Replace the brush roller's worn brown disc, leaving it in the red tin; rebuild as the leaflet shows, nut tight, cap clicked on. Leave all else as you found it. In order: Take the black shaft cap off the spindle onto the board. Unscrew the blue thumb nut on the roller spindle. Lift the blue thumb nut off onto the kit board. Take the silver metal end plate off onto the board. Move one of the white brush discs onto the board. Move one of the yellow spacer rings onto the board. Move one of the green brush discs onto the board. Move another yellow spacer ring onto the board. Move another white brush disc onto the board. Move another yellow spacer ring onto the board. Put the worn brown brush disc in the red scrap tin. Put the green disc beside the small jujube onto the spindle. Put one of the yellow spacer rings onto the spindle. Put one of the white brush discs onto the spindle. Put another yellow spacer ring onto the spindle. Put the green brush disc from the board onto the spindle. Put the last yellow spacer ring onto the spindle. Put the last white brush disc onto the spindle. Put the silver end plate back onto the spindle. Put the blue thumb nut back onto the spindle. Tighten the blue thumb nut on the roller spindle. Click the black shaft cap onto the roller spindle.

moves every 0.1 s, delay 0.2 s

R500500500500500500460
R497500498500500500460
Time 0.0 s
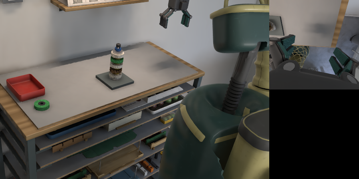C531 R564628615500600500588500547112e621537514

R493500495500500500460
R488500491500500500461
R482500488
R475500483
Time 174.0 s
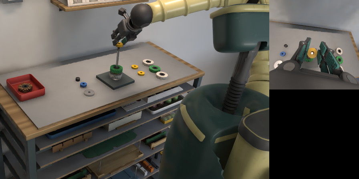C531 R501636576467570563589500546031e634570569

R500518499e495505504
R500519499e495506504
R500520501e495506505
R500520501e494506505
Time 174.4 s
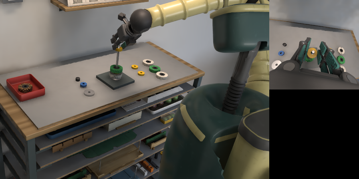C531 R501644576467570563589500546031e631573571

R500520499e494506505
R500520499e493507505
R500520500e493507505
R500519500e493506505
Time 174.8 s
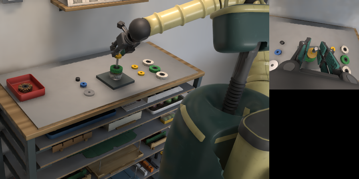C531 R501653576467570563589500546031e629576574

R499517500e494506504
R499513499e495505503
R500510500
R500507500
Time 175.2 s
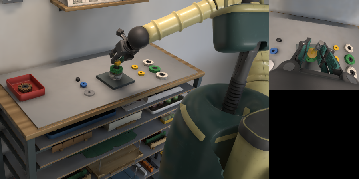C531 R501660576467571563589500546031e626578576

R500506500
R500504500
hold
hold
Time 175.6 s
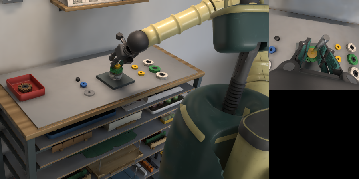C531 R501663576467570563589500546031e626579576

R500500499500500499525
hold
R500500500500500500500
hold
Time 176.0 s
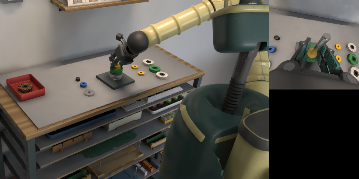C531 R501664576468571563589500546036e625579576

hold
hold
R501496496
R504492492
R507486486
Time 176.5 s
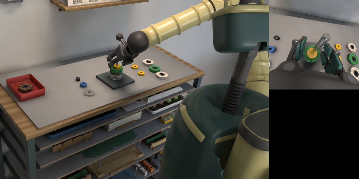C531 R501664576467571563589500546056e626578576

R509482482e508490493
R510479481e510489492
R511478482e511488490
R512481485e513489491
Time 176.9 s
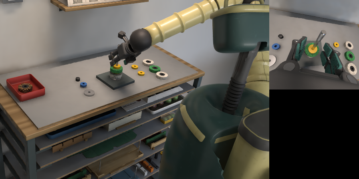C531 R503658571467571563589500546056e628575573

R514483489e515492494
R519487496496500498500e523498499
R526492502492500495520e531505504
R534497512488500493500e540514511
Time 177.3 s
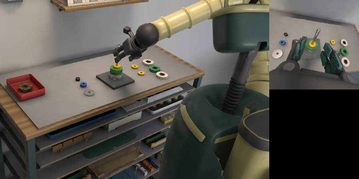C531 R509650564467570563589500546056e634571570

R539501520486500492500e546521515
R542504525485500492500e547525515
R542506525485501492500e545527513
R541509525485501491500e540527511
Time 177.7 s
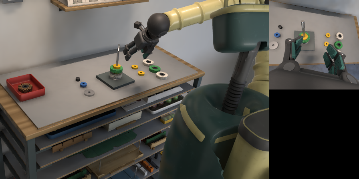C531 R525648569474584548588500547076e656579574

R539513525486500491500e535527511
R535519527485500491500e528528512
R531524529484500491500e520529512
R528528530484500490500e514528512
